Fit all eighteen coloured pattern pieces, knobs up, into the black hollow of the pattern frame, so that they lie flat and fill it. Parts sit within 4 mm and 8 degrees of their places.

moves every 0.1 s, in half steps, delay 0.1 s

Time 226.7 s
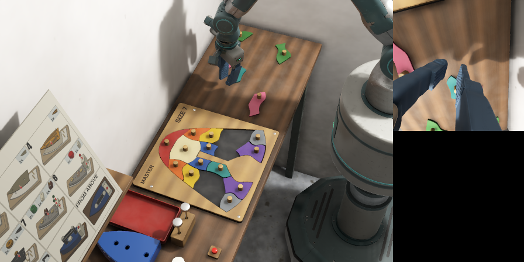C551 R513826565496600504442494581022e569685541

R540498562501522499500
R526500542501516499500
R516504524501510499500
R507510510
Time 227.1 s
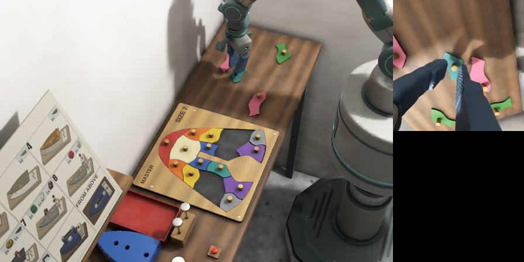C551 R521826577497600505455495589022e572684548

R503514503
R500512500
R500508500
R500504500
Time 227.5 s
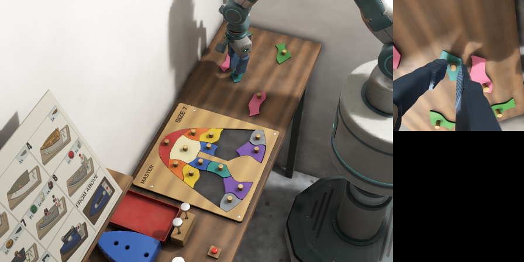C551 R521829578498600505456495590022e571686550

R501502499
hold
R501498499
hold
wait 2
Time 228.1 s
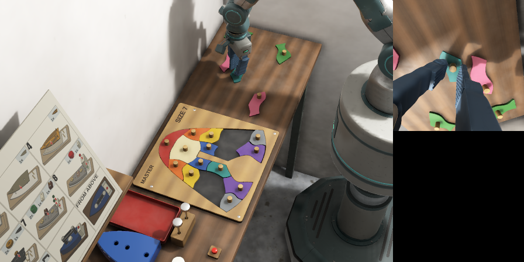C551 R521830578498600505456494589022e570687550

hold
R500498497
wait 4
R504500499
R506504500
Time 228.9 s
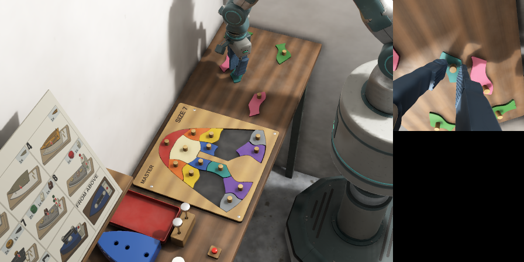C551 R521830578498600505456494589022e570687550

R504508501
R503508500
R500508500
R501510499
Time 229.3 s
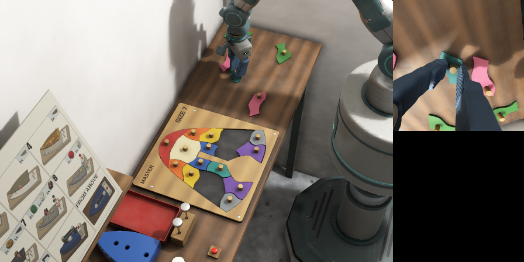C551 R521832578498600505456495589022e569688551

R501510499
R501506499
R499502499
hold
